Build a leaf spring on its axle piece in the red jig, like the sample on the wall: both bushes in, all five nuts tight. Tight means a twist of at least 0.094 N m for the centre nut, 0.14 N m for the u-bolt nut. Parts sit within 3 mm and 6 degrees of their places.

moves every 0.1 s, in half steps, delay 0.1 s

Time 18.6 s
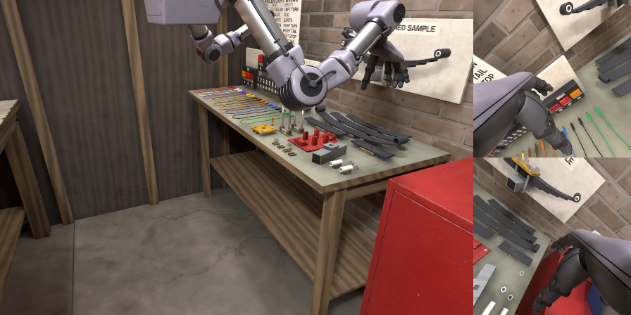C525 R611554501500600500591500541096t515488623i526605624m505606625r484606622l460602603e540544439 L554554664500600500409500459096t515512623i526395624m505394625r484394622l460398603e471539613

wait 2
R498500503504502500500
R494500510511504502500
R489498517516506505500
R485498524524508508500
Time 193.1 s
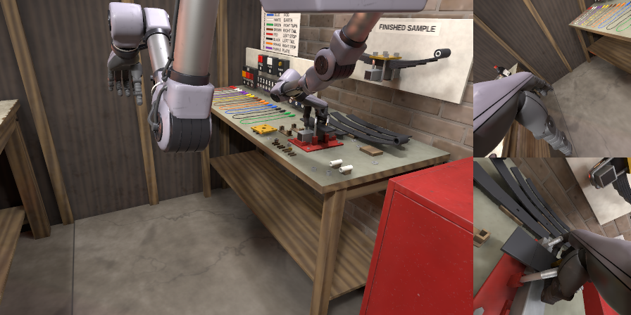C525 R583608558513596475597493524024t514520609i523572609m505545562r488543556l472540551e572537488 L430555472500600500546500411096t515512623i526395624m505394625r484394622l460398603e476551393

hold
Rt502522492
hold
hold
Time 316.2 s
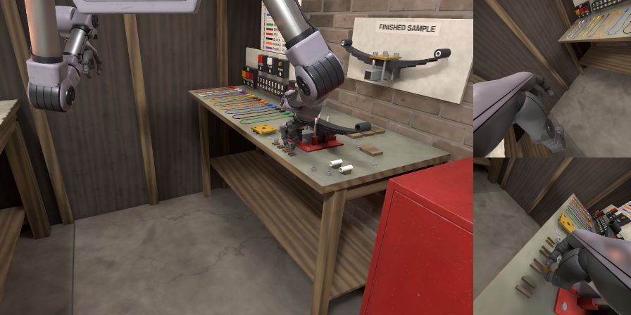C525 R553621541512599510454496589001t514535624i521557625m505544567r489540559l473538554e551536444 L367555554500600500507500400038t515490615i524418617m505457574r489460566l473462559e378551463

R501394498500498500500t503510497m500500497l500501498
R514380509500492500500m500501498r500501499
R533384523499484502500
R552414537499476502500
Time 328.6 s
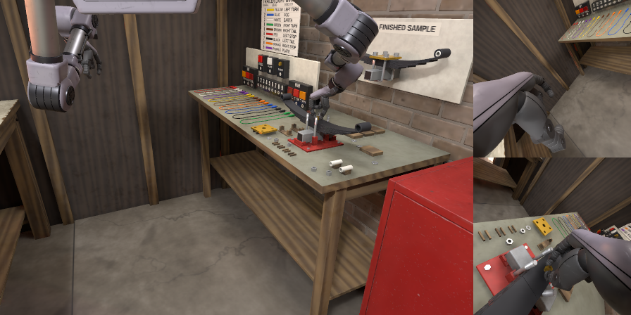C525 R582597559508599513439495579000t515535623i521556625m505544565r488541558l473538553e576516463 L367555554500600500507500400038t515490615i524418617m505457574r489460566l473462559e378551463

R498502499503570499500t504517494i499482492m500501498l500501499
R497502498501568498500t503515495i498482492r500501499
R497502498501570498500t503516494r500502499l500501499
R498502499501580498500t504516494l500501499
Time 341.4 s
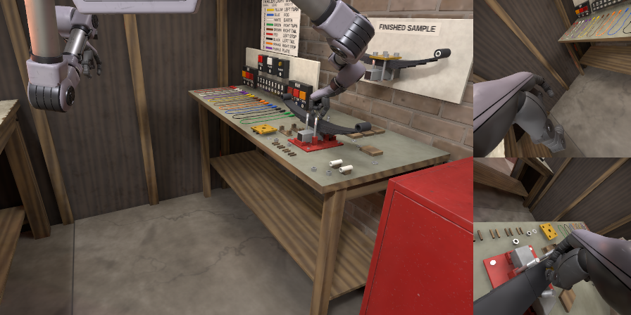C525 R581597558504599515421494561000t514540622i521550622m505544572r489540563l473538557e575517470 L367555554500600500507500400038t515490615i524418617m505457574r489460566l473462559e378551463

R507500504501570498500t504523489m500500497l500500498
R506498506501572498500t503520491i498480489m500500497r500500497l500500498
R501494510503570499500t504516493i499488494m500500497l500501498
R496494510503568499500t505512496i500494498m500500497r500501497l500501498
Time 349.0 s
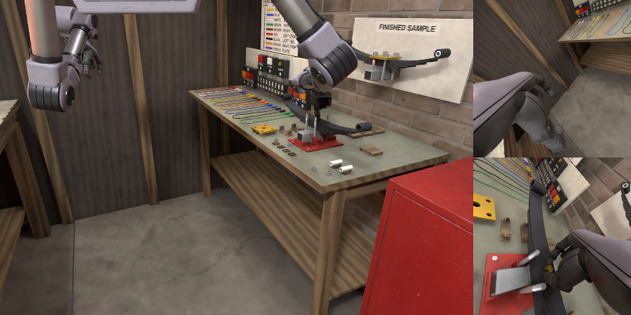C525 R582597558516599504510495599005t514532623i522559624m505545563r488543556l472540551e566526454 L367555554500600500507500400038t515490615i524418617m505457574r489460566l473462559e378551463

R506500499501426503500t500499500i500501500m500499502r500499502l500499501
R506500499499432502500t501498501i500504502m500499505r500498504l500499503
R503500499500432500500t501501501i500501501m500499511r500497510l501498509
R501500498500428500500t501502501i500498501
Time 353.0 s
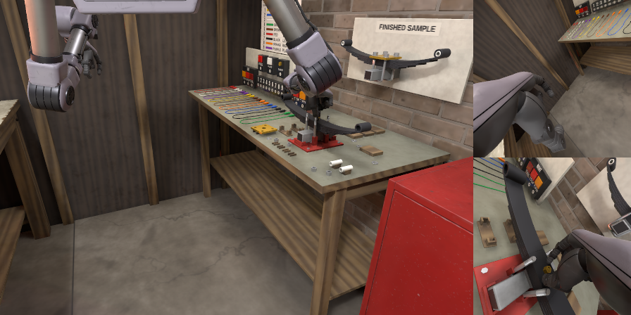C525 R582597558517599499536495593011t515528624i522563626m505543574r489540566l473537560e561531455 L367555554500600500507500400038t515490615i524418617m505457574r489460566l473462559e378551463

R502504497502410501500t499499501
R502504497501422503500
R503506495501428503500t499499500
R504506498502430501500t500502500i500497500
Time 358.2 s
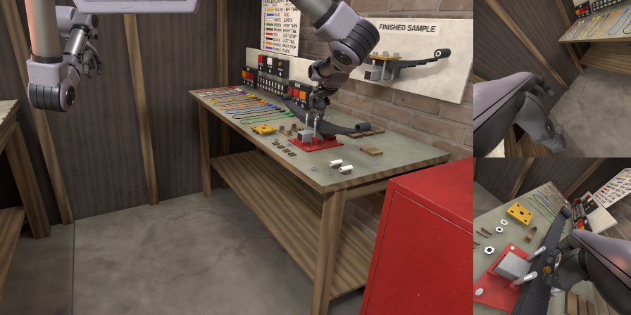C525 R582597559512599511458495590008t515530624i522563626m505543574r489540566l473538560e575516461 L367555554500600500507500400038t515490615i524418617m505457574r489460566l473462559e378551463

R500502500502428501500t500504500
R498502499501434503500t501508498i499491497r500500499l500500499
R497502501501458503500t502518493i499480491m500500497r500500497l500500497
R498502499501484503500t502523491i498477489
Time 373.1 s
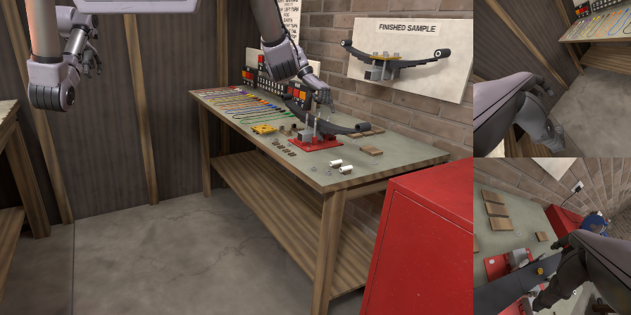C525 R581590558498599485591496458066t515492624i526602626m505544574r489540566l473537559e536540495 L367555554500600500507500400038t515490615i524418617m505457574r489460566l473462559e378551463

R500498500504422505500t500505500i499493500
R500500500503422507500t500506500i500493499
R500502500503422507500i500493498
R500502500506420506500t500505499i500497499
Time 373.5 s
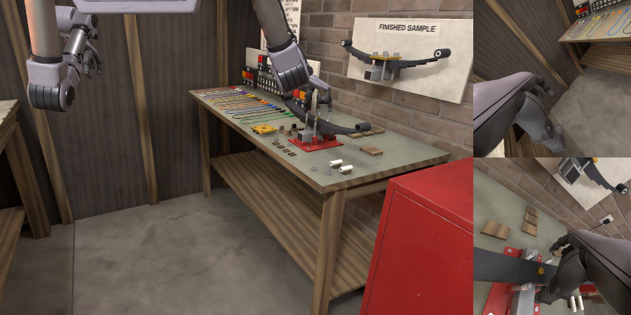C525 R582590558502599486600499506055t515499625i525593626m505544574r489540566l473537559e541542482 L367555554500600500507500400038t515490615i524418617m505457574r489460566l473462559e378551463

R500500500506422506500t500507495i500496496
R503500499505422508500i500494492
R502500501505422508500t500506491i500491488
R503500499505420508500t500505492i500495493
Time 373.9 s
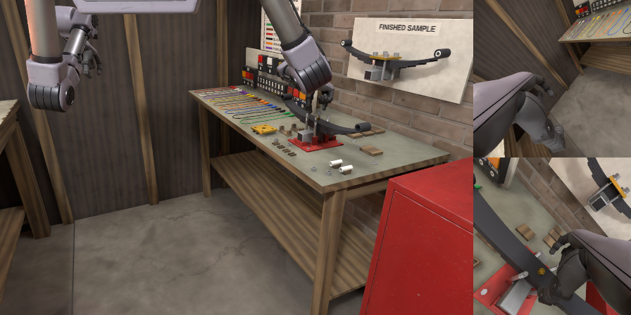C525 R582590558504599490582502558043t515507621i524586622m505544574r489540566l473537559e552538467 L367555554500600500507500400038t515490615i524418617m505457574r489460566l473462559e378551463

R500500500505422508500t500507489i500495492
R502500501505422508500t500509493i500495496
R503500502505420508500t500510495i499492496
R504500500505422508500t500511499i499491499
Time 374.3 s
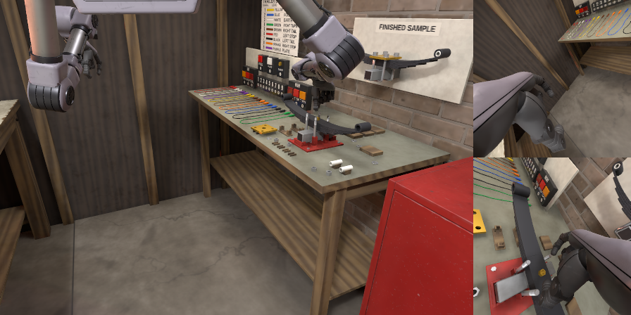C525 R582590559504600495531503595029t516517609i524576610m505544574r489540566l473537559e570522457 L367555554500600500507500400038t515490615i524418617m505457574r489460566l473462559e378551463

R504500500505424508500t500510500i499489500
R504502500503428507500t500502499i500498499r500500499
R503512502503448507500t500495500i500499500
R503526502502468504500t500497500i500498500
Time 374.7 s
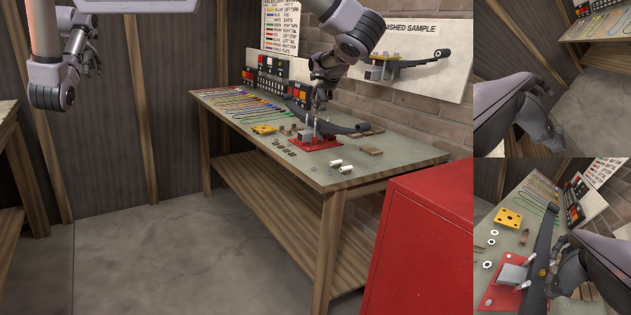C525 R582591559502600499479501598015t516525608i523568609m505544574r489540566l473537559e577513461 L367555554500600500507500400038t515490615i524418617m505457574r489460566l473462559e378551463

R501528498501484503500t500501500i500496500
Rt500504500i500495500r500500501
Rt500505500
R502500501t500504500
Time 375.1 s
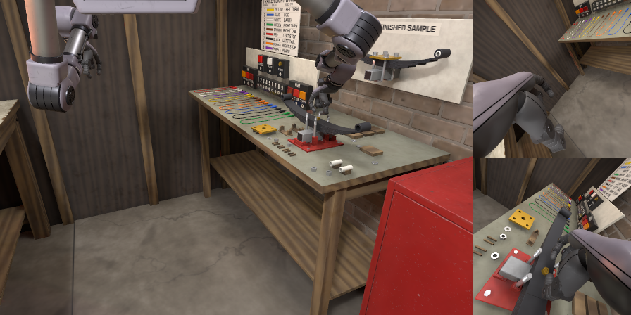C525 R583595559500600500469500595014t516525608i522564610m505544574r489540566l473537559e576516463 L367555554500600500507500400038t515490615i524418617m505457574r489460566l473462559e378551463

Rt500503500
Rt500503500
R500500500t500502499i500496498m500500499r500500499
Rt501509496i499490495m500500497r500500497l500500498
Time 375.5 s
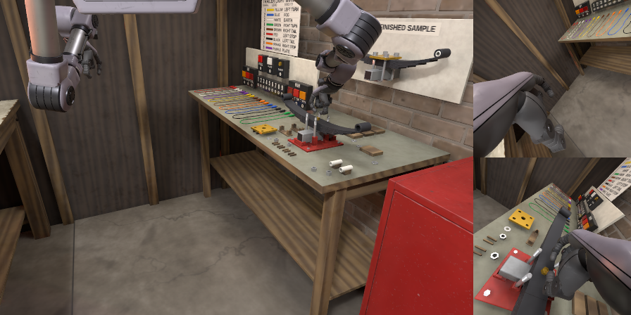C525 R583595559500600500469500595009t516529609i522563610m505544574r489540566l473537559e576516463 L367555554500600500507500400038t515490615i524418617m505457574r489460566l473462559e378551463

Rt500501500i500501500m500499500r500501500l500501500
Ri500504502m500500501r500500501
R500502500l500500501
R500508500500506500500
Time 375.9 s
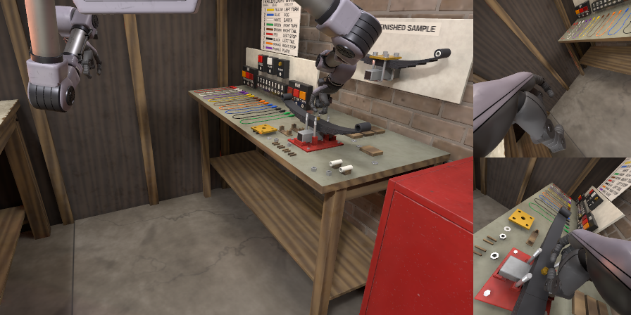C525 R583595559500600500469500595005t516532608i522561608m505543574r489540566l473538559e575516463 L367555554500600500507500400038t515490615i524418617m505457574r489460566l473462559e378551463

R500516500500514500500
R500522500499512502500
R502524501
R502516501
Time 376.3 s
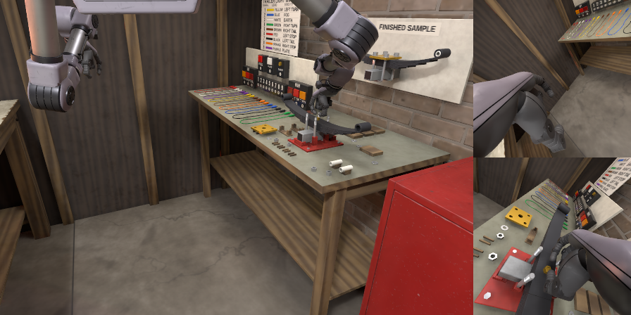C525 R583598559500600499475500597008t516530608i522563610m505544574r489540566l473538559e572520463 L367555554500600500507500400038t515490615i524418617m505457574r489460566l473462559e378551463

hold
hold
Rt500502500i500499500
Rt500506500i500496500
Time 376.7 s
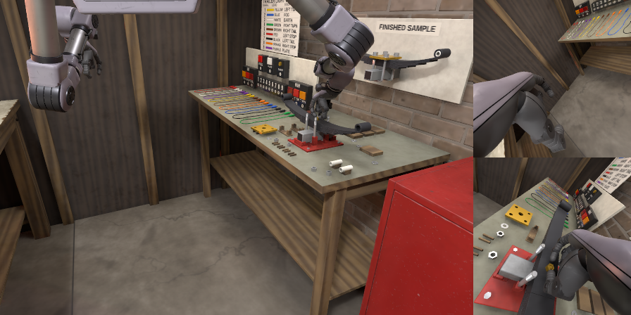C525 R583600559500600500475500597008t516531608i522563610m505544574r489540566l473538559e572521463 L367555554500600500507500400038t515490615i524418617m505457574r489460566l473462559e378551463

Ri500495500
Ri500495500
Rt500498500i500495500
Ri500495500
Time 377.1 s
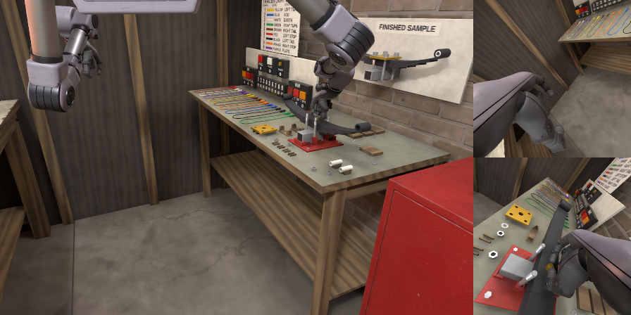C525 R583600559500600500475500597001t516534609i522557610m505544574r489540566l473538559e572521463 L367555554500600500507500400038t515490615i524418617m505457574r489460566l473462559e378551463

Rt500501499i500498499
Rt501504498i500497497m500500498r500500498l500500499
Rt501507498i500495497m500500497r500500497l500500498
Rm500500497l500500497
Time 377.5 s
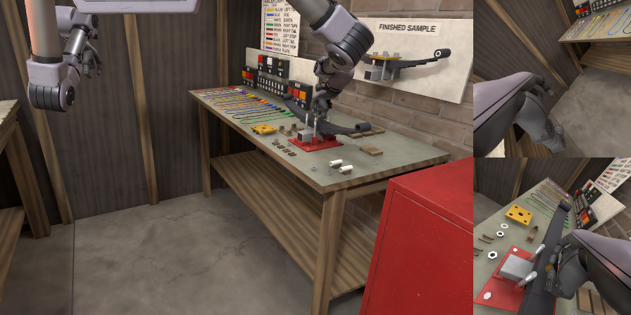C525 R583600559500600500475500597002t516534608i522556610m505544573r489540565l473538559e572521463 L367555554500600500507500400038t515490615i524418617m505457574r489460566l473462559e378551463

Rt501507498i500493497m500500497r500500497
Rt501508497i500492496m500500497r500500497l500500498
Ri499491495m500500497l500501498
Rt501509496m500500497r500501498
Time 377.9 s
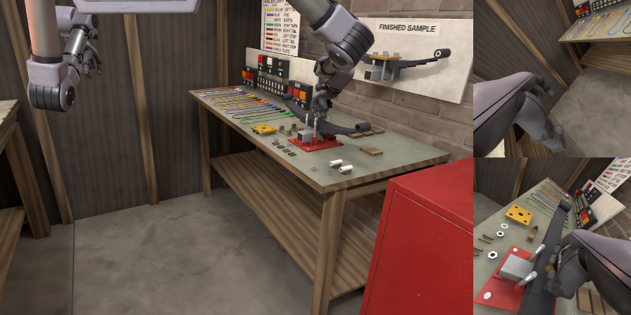C525 R583600559500600500475500597001t515534609i522556610m505544569r489540561l473538555e572521463 L367555554500600500507500400038t515490615i524418617m505457574r489460566l473462559e378551463

Rt501510495i499490494
Rt501511495
Ri499489494r500501499
Rt502512494i499489493
Rt502513494i499488492l500500499
hold
R500500500500502500500
R501502498500512500500t502515493i499486491m500500499r500500499l500501499
R501502498500524500500
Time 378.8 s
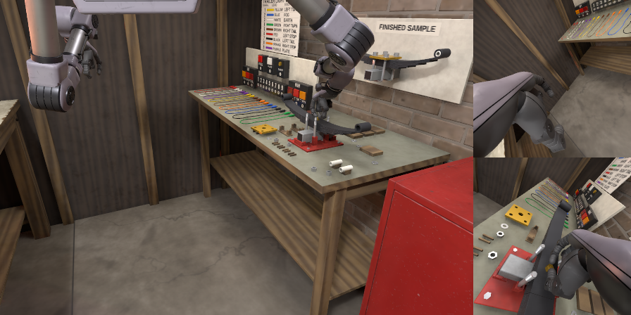C525 R583600559500600499477500597001t515534609i522556610m505544567r488542559l473538554e572521463 L367555554500600500507500400038t515490615i524418617m505457574r489460566l473462559e378551463

R503502499501532498500t503516492i499485490
R503502499501534498500
R503502499502532501500t505517491i499484489m500501499r500501499
R504500498500532500500
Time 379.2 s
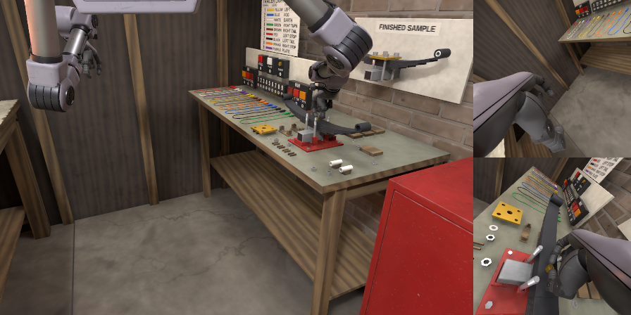C525 R583600559500600500498500600001t513534609i522556610m505544566r488542558l472539553e569524459 L367555554500600500507500400038t515490615i524418617m505457574r489460566l473462559e378551463

R504502498500534500500t507519490i499483488m500501498l500500499
R506502499501534498500
R506502499501528498500t509520489i499481487r500500499
R506502499500518500500
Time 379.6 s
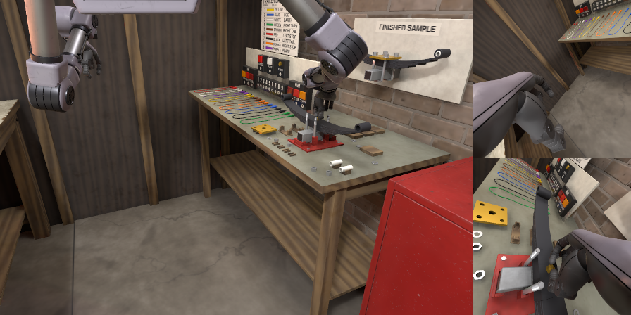C525 R582599559499600500518500598001t510534609i522556610m505545564r488543558l472539552e566526458 L367555554500600500507500400038t515490615i524418617m505457574r489460566l473462559e378551463

R506502499500514500500t511521488i499481486m500500499l500501499
R507502497498512499500
R503500499500496500500
hold
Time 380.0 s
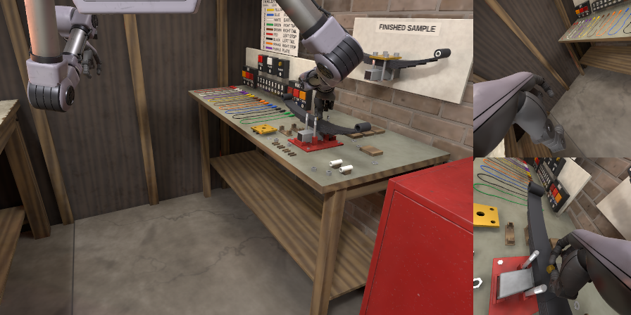C525 R582599559500600500528500596001t509535609i522556610m505545563r488542557l472540551e565528457 L367555554500600500507500400038t515490615i524418617m505457574r489460566l473462559e378551463

Rt512522487i498480485m500500499r500501499
hold
R503500499
Rt508514493i499487492
Rt502502499i500498499
Rt500499500i500501500m500500501r500499501
hold
Rt500498500i500502500
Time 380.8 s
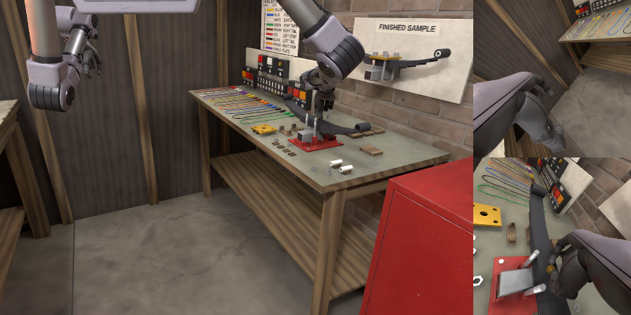C525 R582599559499600501524499597002t509534609i522557611m505545563r488543556l472540551e565528457 L367555554500600500507500400038t515490615i524418617m505457574r489460566l473462559e378551463

Rt500498500
Rt501496500i501505500m500500501r500500501l500499501
Rt503496500i500505499m500499505r500499505l500499504
Rt504498500m500500506r500498506l501498505
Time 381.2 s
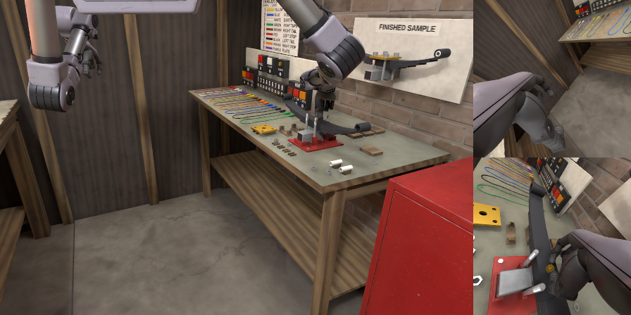C525 R583599559499600501524499597007t510531609i522561610m505545565r488542558l472539552e565528457 L367555554500600500507500400038t515490615i524418617m505457574r489460566l473462559e378551463

Rt504499500m500500506r500498507l501498506
Rt503500500m500500506l500499504
Rm500499505r500500503l500500503
hold
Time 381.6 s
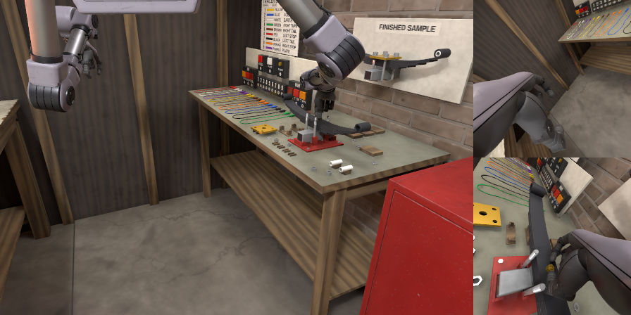C525 R583599559499600501524499597009t514530609i522563610m505544572r489540565l473538558e565528457 L367555554500600500507500400038t515490615i524418617m505457574r489460566l473462559e378551463

Rr500500501l500500501
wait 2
R500500500500476500500
R502502501498450499500
R504502500498432499500
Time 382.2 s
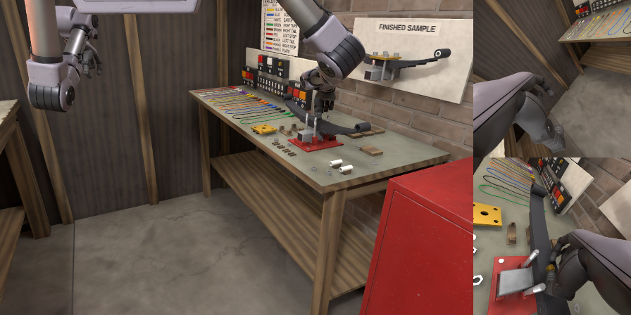C525 R582600559499600500513500599009t515530609i522563610m505544574r489540566l473538559e568525458 L367555554500600500507500400038t515490615i524418617m505457574r489460566l473462559e378551463

R502502504500428500500
R501500503500434500500
R498498503500446500500t501502500i500498500
R497498501499468502500t501505500i500495500
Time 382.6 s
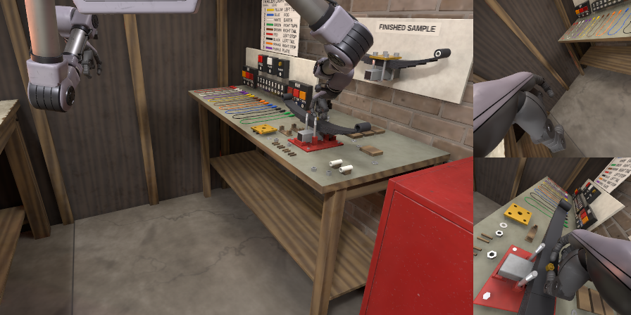C525 R583600559501600500467500594009t515530609i522563610m505544574r489540566l473538559e572520466 L367555554500600500507500400038t515490615i524418617m505457574r489460566l473462559e378551463

hold
Rt500504500i500495500
Rt500498500i500495500
Ri500495500
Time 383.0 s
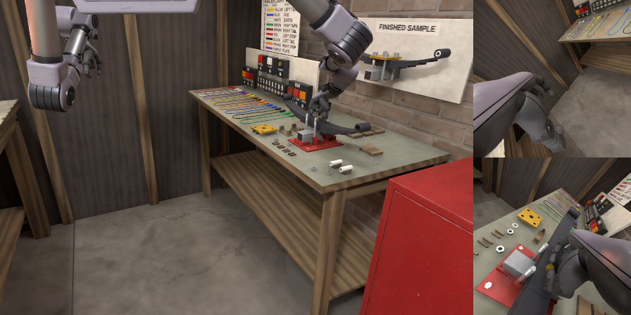C525 R583600559500600500458500591002t516533609i522557610m505544574r489540566l473538559e572520467 L367555554500600500507500400038t515490615i524418617m505457574r489460566l473462559e378551463

Rt501503497i500496497m500500499r500500499l500500499
Rm500500498r500500498
Rt501507498i500496497l500500498
Rt500506499m500500498r500500498
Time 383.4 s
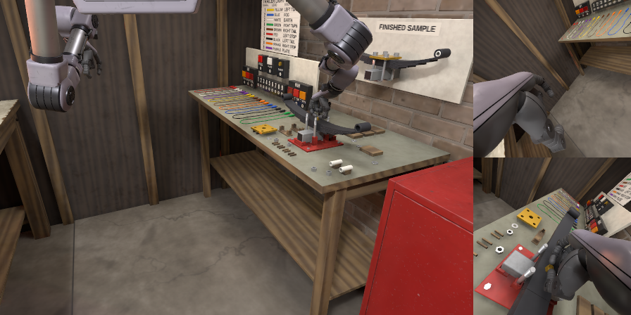C525 R583600559500600500458500591002t516533608i522556609m505544573r489540565l473538559e572520467 L367555554500600500507500400038t515490615i524418617m505457574r489460566l473462559e378551463

Rt500506499i499494498m500500498l500500498
R500502500t500507498m500500498r500500498
Ri499493496m500500498
Rt501508497i500492496r500501498l500500499
hold
Rt501510496i499491495m500500499l500501499
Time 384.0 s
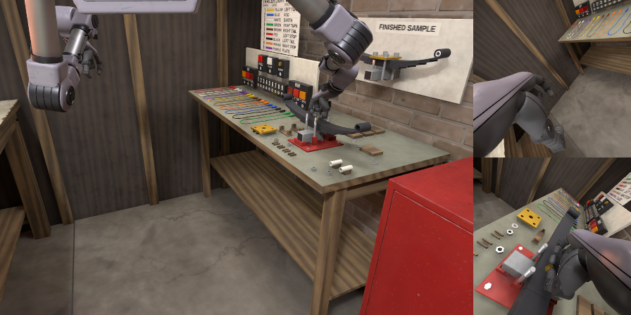C525 R583600559500600499458500591002t516533608i522556610m505544569r488541561l473539555e572520467 L367555554500600500507500400038t515490615i524418617m505457574r489460566l473462559e378551463

hold
Rt501511495i499490494m500500498r500500499l500501499
hold
Rt501512494i499489493l500500499
R500502500500502500500
R500502500500512500500t501514494i499488493m500500499r500500499l500500499
R501502498500526500500i499487492
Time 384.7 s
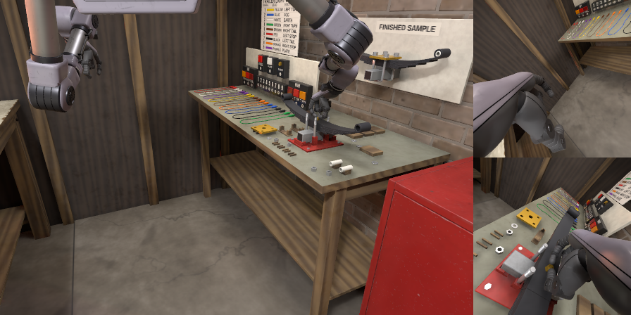C525 R583600559500600499460500592002t516533608i522555610m505544567r488541560l473539554e572520467 L367555554500600500507500400038t515490615i524418617m505457574r489460566l473462559e378551463

R501502498500532500500t502515493
R503502499500534500500i499486491m500501499r500501499l500500499
R503502499500534500500t504516492
R503502499501536498500i499485490r500501499
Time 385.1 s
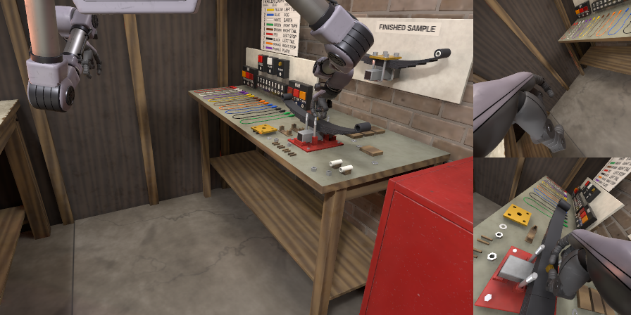C525 R583600559499600499484501599001t513534608i522555610m505544566r488542559l473539553e571521462 L367555554500600500507500400038t515490615i524418617m505457574r489460566l473462559e378551463

R504502498501534498500t506517491i499484489m500500499r500500499l500501499
R504500498501532498500
R506500499500522500500t508518490i499483488m500500499r500500499
hold
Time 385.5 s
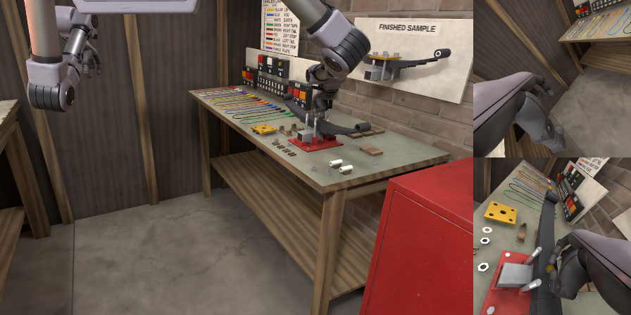C525 R582600559499600500505500600001t510534608i522556610m505544565r488542558l472540552e569524459 L367555554500600500507500400038t515490615i524418617m505457574r489460566l473462559e378551463

Rt509519489i499482487m500500499l500500499
hold
R503500499500500500500t510521488i499481486m500500498r500501499
hold
hold
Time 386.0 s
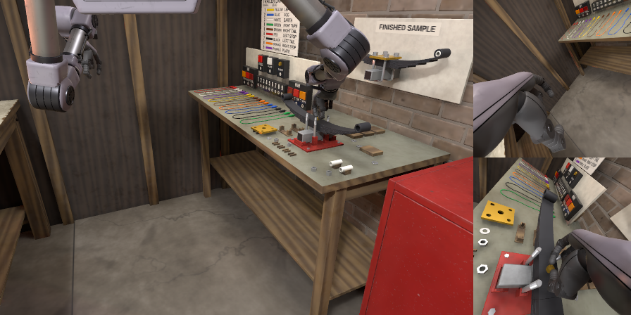C525 R582600559499600500505500600001t511534609i522556610m505545563r488543557l472540551e568524459 L367555554500600500507500400038t515490615i524418617m505457574r489460566l473462559e378551463

R503500499
R500500500500500500500
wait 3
Rr500500499
Rt505510495i499490494
Rt500499500i500499500r500500501
Ri500501500r500500501
Rt500499500
Rt500498500i500502500
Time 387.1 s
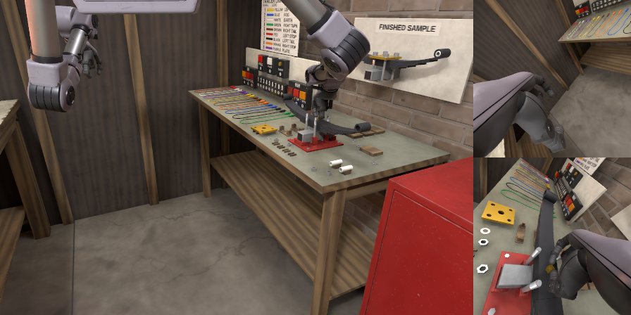C525 R582600559499600500504500600002t510534609i522556610m505545563r488543557l472540551e568524459 L367555554500600500507500400038t515490615i524418617m505457574r489460566l473462559e378551463

Rt501497500i500504500m500499503r500499502l500499502
Rt503495500i500506500m500499507r500498505l500499504
Rt504498500m500499509r500497507l501498505
Rr500498506l500499505
Ri500501499m500500505r500499504l500499504
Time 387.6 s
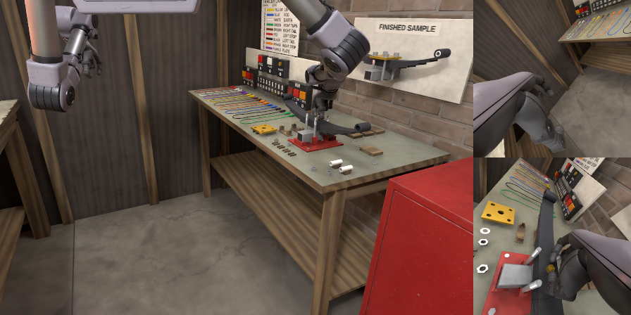C525 R582600559499600500505500600008t514530609i522562610m505543570r489540562l473538556e568524459 L367555554500600500507500400038t515490615i524418617m505457574r489460566l473462559e378551463

Rt501500500l500500503
Rt501500500r500500501
Rr500500501
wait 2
R503484499500502500500
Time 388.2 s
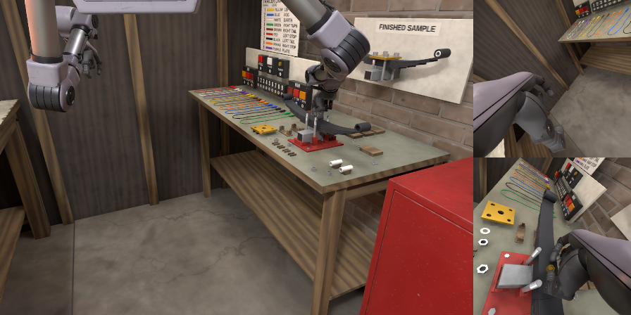C525 R582600559499600500505500600008t515530609i522563609m505543574r489540566l473538559e568524459 L367555554500600500507500400038t515490615i524418617m505457574r489460566l473462559e378551463

R504462500
R507448500
R503448499
R498464499
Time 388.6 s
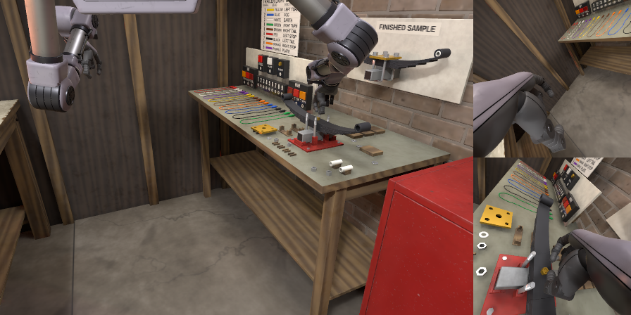C525 R583593559500600500505500600008t515530609i522563609m505543574r489540566l473538559e573519458 L367555554500600500507500400038t515490615i524418617m505457574r489460566l473462559e378551463

R497482501500500500500
hold
R500500500
hold
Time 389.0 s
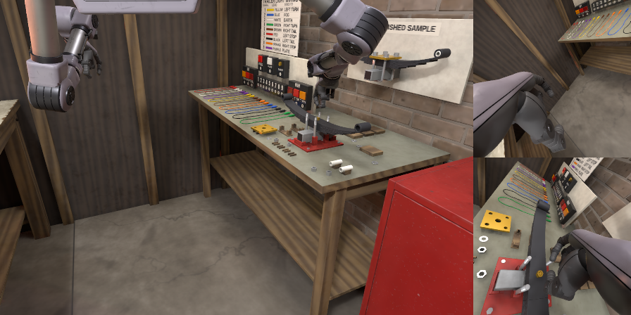C525 R583588559500600500506500600008t515530609i522563609m505543574r489540566l473538559e577514457 L367555554500600500507500400038t515490615i524418617m505457574r489460566l473462559e378551463

Rt500499501i500502503m500500501
Rt500492509i501511512m500502514
Rt500480515i502528516m500513534
Rt500468514i503537511m500544547
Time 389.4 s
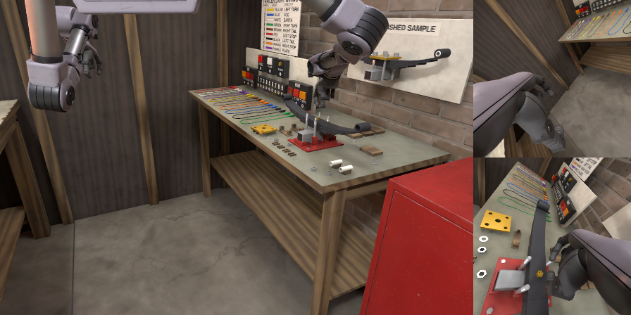C525 R583588559499600500506500600012t515528611i522566614m505543577r489540566l473538559e577514457 L367555554500600500507500400038t515490615i524418617m505457574r489460566l473462559e378551463

Rt500468507i503531503m500554537
Rt500478500m500549517
Rt500489498m500524502
Rt500495499m500512499
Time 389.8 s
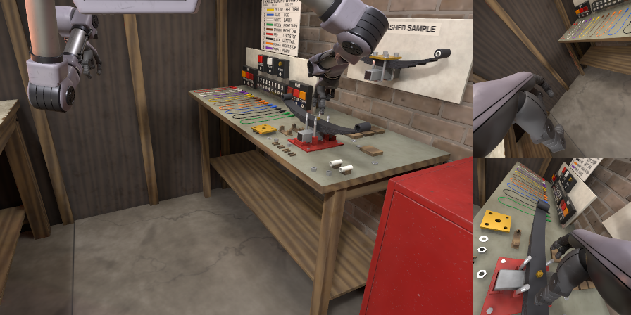C525 R583588559499600500506500600096t515491624i526606624m505599626r489540566l473538559e577514457 L367555554500600500507500400038t515490615i524418617m505457574r489460566l473462559e378551463

hold
Rm500503500
R486500508500496500500
R463502524500488500500
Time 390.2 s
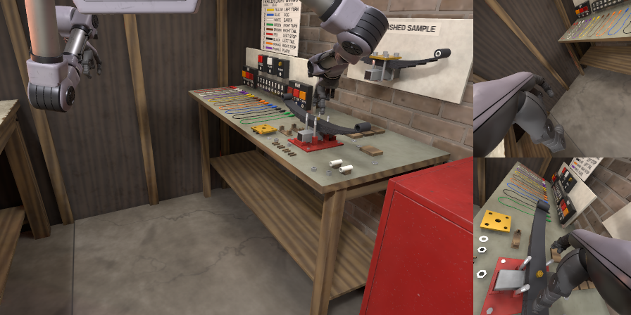C525 R583588559499600500506500600096t515488623i526606624m505606625r489540566l473538559e577514457 L367555554500600500507500400038t515490615i524418617m505457574r489460566l473462559e378551463

R434502546500478500500i500499500
R408498563500470500500
R390496573500464500500
R386498572502462501500
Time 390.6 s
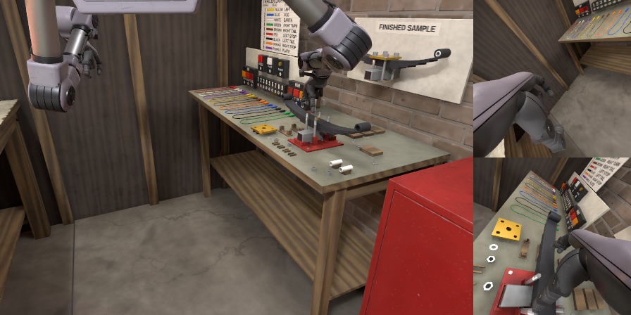C525 R571588567500600500491500600096t515488623i526605624m505606625r489540566l473538559e568525463 L367555554500600500507500400038t515490615i524418617m505457574r489460566l473462559e378551463

R381500572502462501500m500499500
R384500569501462498500
R390518566501464498500
R410552561500470500500
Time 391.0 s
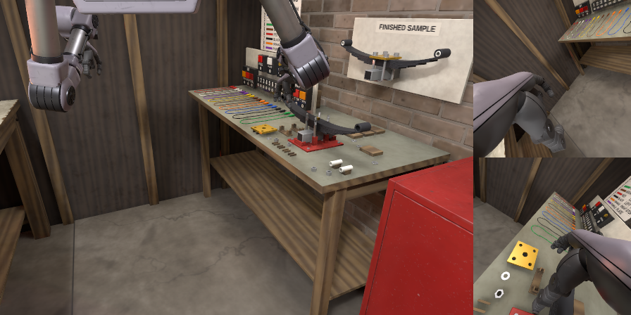C525 R544589584500600500462500592096t515488623i526605624m505606625r489540566l473538559e543541484 L367555554500600500507500400038t515490615i524418617m505457574r489460566l473462559e378551463

R440588543500478500500
R470612521
R492608502
R499580497
